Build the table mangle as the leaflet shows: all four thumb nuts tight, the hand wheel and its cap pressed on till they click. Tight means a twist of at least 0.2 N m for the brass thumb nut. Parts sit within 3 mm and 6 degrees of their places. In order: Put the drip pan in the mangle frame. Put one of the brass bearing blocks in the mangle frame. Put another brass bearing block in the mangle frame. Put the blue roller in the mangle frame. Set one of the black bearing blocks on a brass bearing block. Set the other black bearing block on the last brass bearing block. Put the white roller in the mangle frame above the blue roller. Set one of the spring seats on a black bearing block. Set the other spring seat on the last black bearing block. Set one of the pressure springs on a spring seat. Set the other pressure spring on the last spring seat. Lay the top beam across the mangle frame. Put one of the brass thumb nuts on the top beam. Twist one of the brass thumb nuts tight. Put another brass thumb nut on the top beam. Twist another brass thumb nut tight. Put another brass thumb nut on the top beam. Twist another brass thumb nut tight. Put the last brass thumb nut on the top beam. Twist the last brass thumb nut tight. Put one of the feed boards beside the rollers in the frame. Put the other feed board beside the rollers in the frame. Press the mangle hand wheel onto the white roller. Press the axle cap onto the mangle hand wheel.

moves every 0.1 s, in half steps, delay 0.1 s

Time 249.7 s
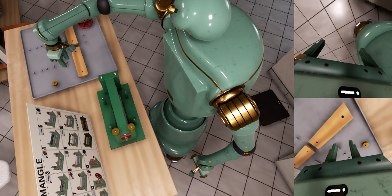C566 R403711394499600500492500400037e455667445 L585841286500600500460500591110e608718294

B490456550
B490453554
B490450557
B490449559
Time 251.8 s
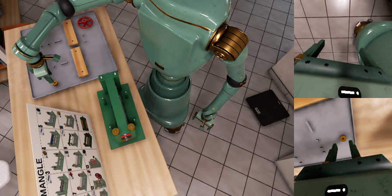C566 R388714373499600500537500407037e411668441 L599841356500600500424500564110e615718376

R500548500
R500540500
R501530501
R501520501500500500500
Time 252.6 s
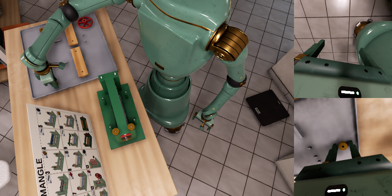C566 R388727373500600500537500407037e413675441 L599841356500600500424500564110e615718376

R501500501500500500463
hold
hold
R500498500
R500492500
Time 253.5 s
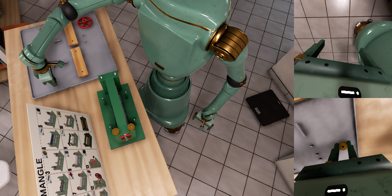C566 R388722373500600500537500407025e412673441 L599841356500600500424500564110e615718376

R501434501
R500446500
R500472500
hold
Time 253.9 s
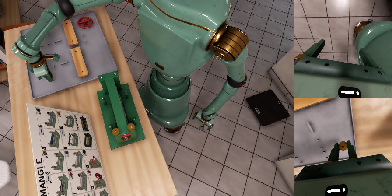C566 R388711373500600500537500407025e411667441 L599841356500600500424500564110e615718376

hold
hold
R516482499500490500500
R531464495500478500500
R550452491500458500500
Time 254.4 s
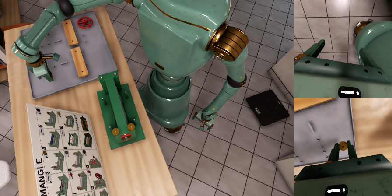C566 R389710373500600500539500408025e410666441 L599841356500600500424500564110e615718376

R564454489500440500500
R567458489500430500500
R567462489501426499500
R564464489501426499500
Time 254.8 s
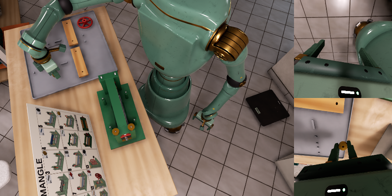C566 R401701371499600499571500429025e410663441 L599841356500600500424500564110e615718376

R561466489501426499500
R561468489500428500500
R561470489500428500500e501480480
R560472490501428499500e501474480
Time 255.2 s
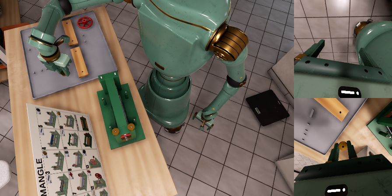C566 R412694368499600499595501469025e410661437 L599841356500600500424500564110e615718376

R560470490501428499500e501470477
R560472490500428500500e502470476
R560472490500428500500e504474475
R563472490501428499500e506472472
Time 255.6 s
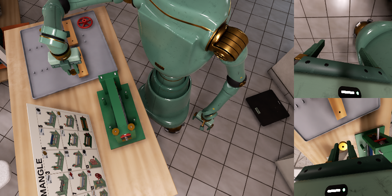C566 R426688365499600499596501527025e410655432 L599841356500600500424500564110e616718376

R564474489501428499500e508478468
R565474488500428500500
R567476489500428500500
R571476488500430500500
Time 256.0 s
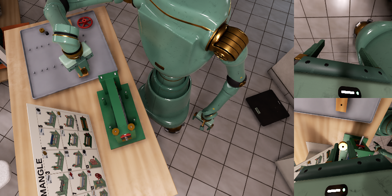C566 R439683363499600500569501572025e412651425 L599841357500600500424500564110e616718376

R571480488500434500500
R561490489500452500500
R544502491500472500500
R523506498501488499500
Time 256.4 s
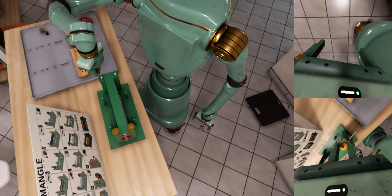C566 R453679360499600499531501595025e415650416 L599841356500600500424500564110e616718376

hold
R501498501
R500498500500500500500
hold
R496504498500498500500
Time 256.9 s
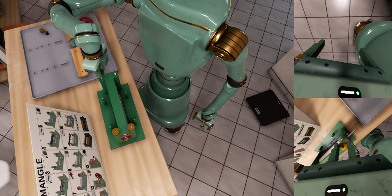C566 R456679359499600500526501597025e416650414 L599841356500600500424500564110e616718376

R490508498500496500500
R492514500
R497518500
R500516500
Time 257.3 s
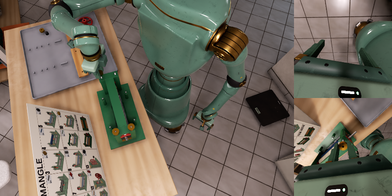C566 R455681359499600500524500597025e416652414 L599841356500600500424500564110e616718376

R500512500
R500508500
R501508501
R501506501
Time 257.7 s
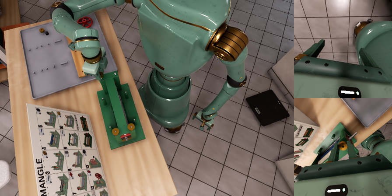C566 R454684359499600500524500597025e416655414 L599841356500600500424500564110e616718376

R500508500
R500508500
R501510501
hold
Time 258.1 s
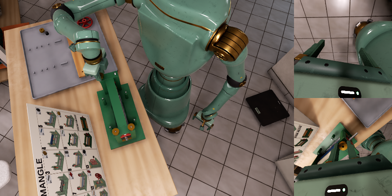C566 R455686359499600500524500597025e416657415 L599841356500600500424500564110e616718376

R500502500500508500500
R500502500500548500500
R500502500501594501500e494472505
R500502500501616501500
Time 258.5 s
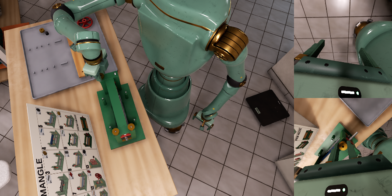C566 R455687359499600500536501593025e416656415 L599841356500600500424500564110e616718376

R499502501500622500500
R499502501500622500500
R499502501501622501500
R500502500501622501500
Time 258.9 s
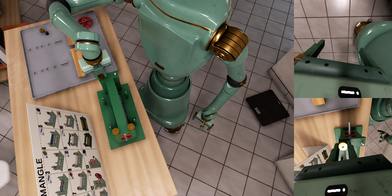C566 R455687359500600500594500534025e415647417 L599841356500600500424500564110e616718376

R500502500501620501500
R499502501501620501500
R499502501501622501500e504466504
R499502501501622501500
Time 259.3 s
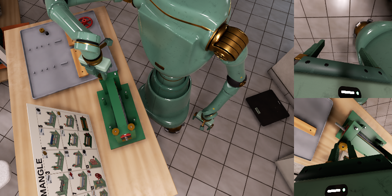C566 R455687359501600500587500450025e415638419 L599841356500600500424500564110e616718376

R499502501501622501500
R499502501501620501500
R499502501501620501500
R499502501503620500500
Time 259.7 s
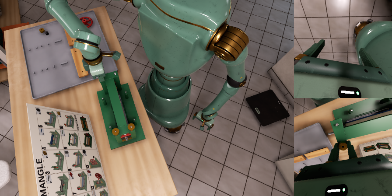C566 R455687359501600500517499401025e416630420 L599841356500600500424500564110e615718376

R499502501503620500500
R499502501501622501500
R499502501501622501500
R497502503503620500500e523452501
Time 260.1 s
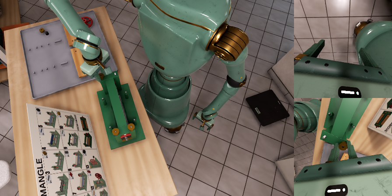C566 R455687359501600499435500424025e419621421 L599841356500600500424500564110e615718376

R497502503503620500500
R497502503501620501500
R497502503501622501500
R497502503501622501500e527462497
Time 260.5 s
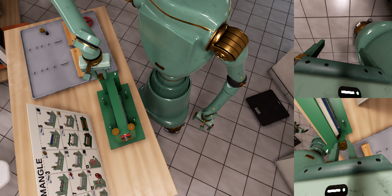C566 R455687359500600498400500500025e424611421 L599841356500600500424500564110e616718376

R497502503501620501500e516480496
R497502503501620501500e504494499
R497502503501612501500e503498497
R499502501501572501500
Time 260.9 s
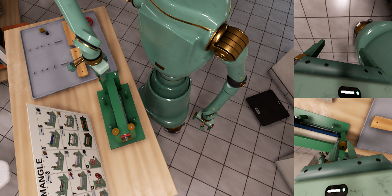C566 R455687359500600499436501577025e427606421 L599841356500600500424500564110e616718376

R499502501501528501500
hold
hold
R499502501500498500515
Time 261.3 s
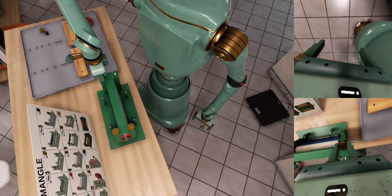C566 R455687359499600499464501593025e428605421 L599841356500600500424500564110e616718376

R499502501500498500508
hold
hold
R501498501501492501500
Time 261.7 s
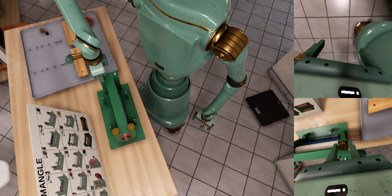C566 R455687359499600499464501593033e427606421 L599841356500600500424500564110e616718376

R503496500501454501500
R503496500500410500500
R503498500500386500500
R501500501500382500500
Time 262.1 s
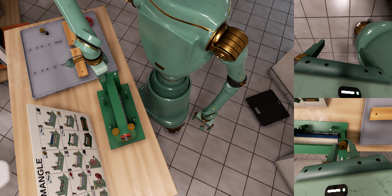C566 R455687359499600499436500577033e425609421 L599841356500600500424500564110e616718376

R500500500500382500500
R500500500501382501500
R500500500501382501500
R503500500501380501500
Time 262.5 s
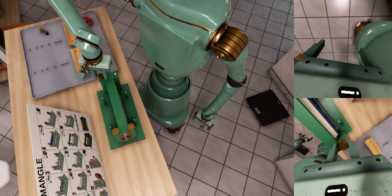C566 R455687359500600498401500513033e420619421 L599841356500600500424500564110e616718376

R501500501501382501500
R500500500501382501500
R500500500500382500500
R500500500500382500500
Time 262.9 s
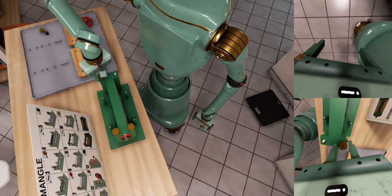C566 R455687359499600499433499426033e417628420 L599841356500600500424500564110e616718376

R501500501501380501500
R501500501501380501500
R503500500501382501500
R500500500500382500500
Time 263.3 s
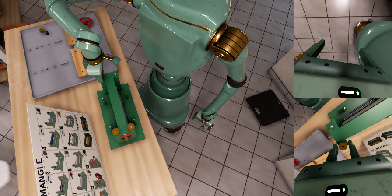C566 R455687359500600499512499401033e415637419 L599841356500600500424500564110e616718376

R500500500500382500500
R500500500501382501500e500546492
R503498500501382501500
R500500500500382500500
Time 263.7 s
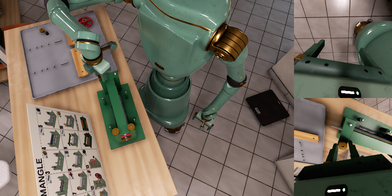C566 R455687359500600499576500435033e415645417 L599841356500600500424500564110e616718376

R500500500500380500500
R500500500499388501467e504528493
R501500501500430500500
R501500501500472500500
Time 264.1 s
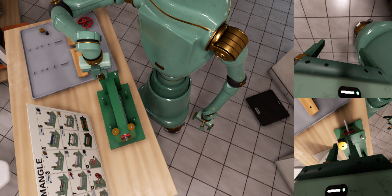C566 R455687359500600499597501524026e416653416 L599841356500600500424500564110e615718376

hold
R501500501500508500500
R501500501500548500500
R501500501500590500500
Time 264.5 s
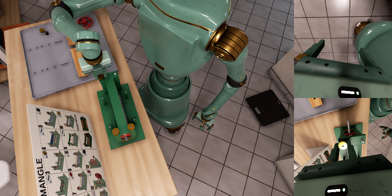C566 R455687359500600499593501536025e416654416 L599841356500600500424500564110e616718376

R501500501500614500500
R501500501500618500500
R501500501501620499500e500460506
R503500503500620497500
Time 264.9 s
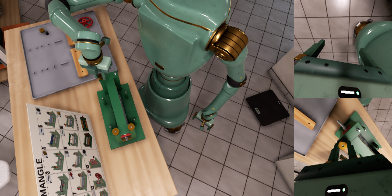C566 R455687359499600499593500464025e415645417 L599841356500600500424500564110e615718376

R503500503499618499500
R504500502499618499500
R504500502500618497500
R504500502500618497500
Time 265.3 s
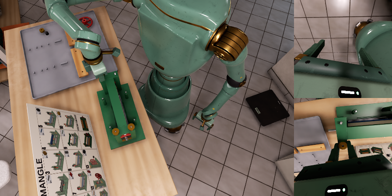C566 R455687359499600498535499406025e415637419 L599841356500600500424500564110e615718376

R503500500500618497500
R503500500499618499500
R503500500500618500500
R503500500500618500500
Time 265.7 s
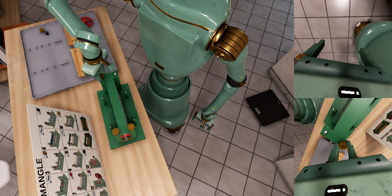C566 R455687359499600499453498412025e417628421 L599841356500600500424500564110e615718376

R501500499499618499500
R501500499499618499500
R501500499499618499500
R501500499499618499500
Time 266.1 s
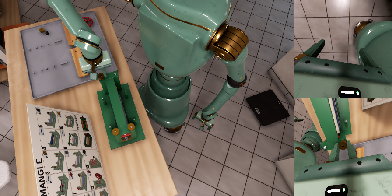C566 R455687359499600499403499477025e420619421 L599841357500600500424500564110e615718376

R501500499499616499500
R500500500500618500500
R500500500500618500500
R500500500499616499500e523470498
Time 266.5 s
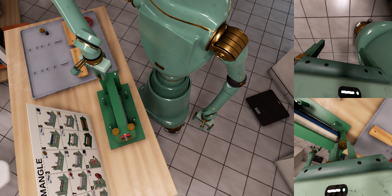C566 R455687359499600499418500558024e425610421 L599841356500600500424500564110e615718376

R500500500499616499500e507490502
R500500500499616499500e508490500
R500500500497616500500
R500500500497610500500
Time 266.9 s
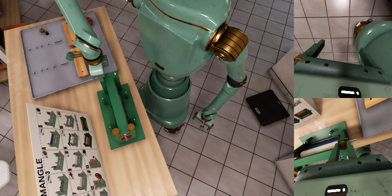C566 R455687359499600500489500599024e428605420 L599841356500600500424500564110e616718376

R500500500497570500500
R500500500499526501500
hold
hold
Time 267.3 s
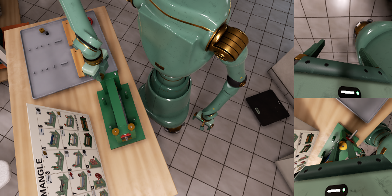C566 R455687359499600499540501592024e433600420 L599841356500600500424500564110e616718376

R500500500500500500514
R500500500500500500509
hold
R500498500
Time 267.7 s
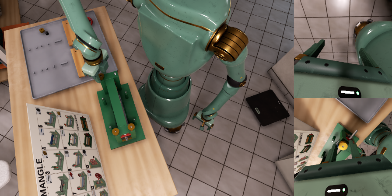C566 R455687359500600500540501592038e433600420 L599841356500600500424500564110e616718376

hold
hold
R500500500500492500500
R501500501500454500500
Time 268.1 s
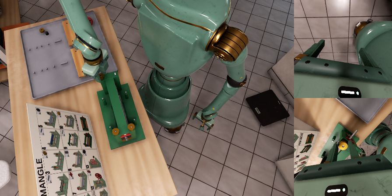C566 R455687359499600499539501592033e433600420 L599841356500600500424500564110e616718376

R501500501500410500500
R499500501500388500500
R500500500500384500500
R500500500500382500500
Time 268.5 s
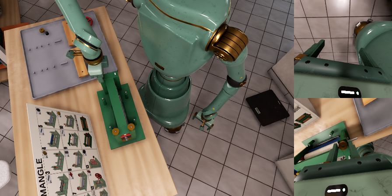C566 R455687359500600499478501597033e428606421 L599841356500600500424500564110e616718376

R501500501501382501500
R500500500501384501500
R500500500501384501500
R500500500500384500500
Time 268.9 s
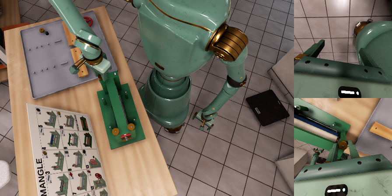C566 R455687359499600499412500548033e421615421 L599841356500600500424500564110e616718376

R501500501500382500500
R501500501501384501500
R501500499501384501500
R500500500501382501500
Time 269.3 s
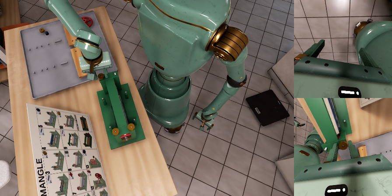C566 R455687359499600499406499466033e418625421 L599841356500600500424500564110e616718376

R501500501500382500500
R501500501500384500500
R500500500501384501500
R500500500501384501500
